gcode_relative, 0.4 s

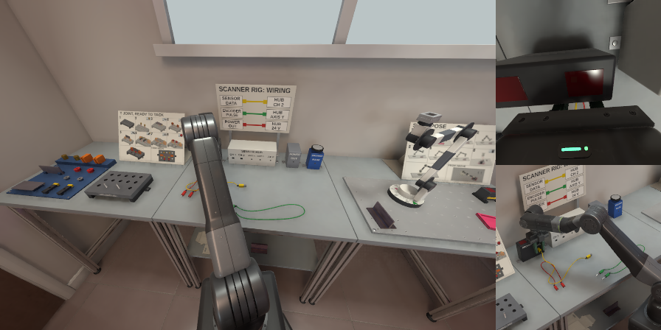R 747 120 52, -2 0 -100, -21 -98 0, 32. Base. Head -6 36. Camera -80 -8 589, 80 -8 -59, -10 -100 0

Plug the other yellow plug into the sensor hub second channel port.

G91 G1 X-8.8 Y-1.1 Z21.8 A-0.3 B0.1 C-1.3 S31.8
